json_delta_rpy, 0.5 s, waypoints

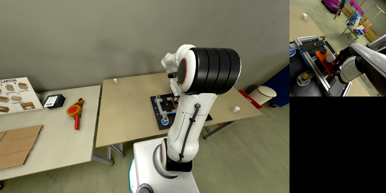R 415 -183 137, 1 1 -100, -92 -40 -1, 36, tips 21 38 176, 34 96 178, 9 95 178, -14 57 91, -30 56 82. Base. Camera 16 142 725, 62 -12 -78, -19 -98 0

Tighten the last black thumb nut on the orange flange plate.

{"arm": {"position": {"x": -0.6, "y": 0.4, "z": 0.6}, "rotation": {"roll": -0.5, "pitch": 0.1, "yaw": 5.5}, "grip": 0.21, "thumb": {"thumb_x": 0.0, "thumb_y": 2.9, "thumb_z": 0.0}, "index": {"index_x": 0.0, "index_y": -4.8, "index_z": -0.1}, "middle": {"middle_x": 0.0, "middle_y": -6.0, "middle_z": -1.0}, "ring": {"ring_x": 0.0, "ring_y": -0.1, "ring_z": 1.9}, "little": {"little_x": 0.9, "little_y": 0.0, "little_z": 2.2}}, "base": {"forward": 0.1, "left": 0.6, "turn_left": 0.0}}
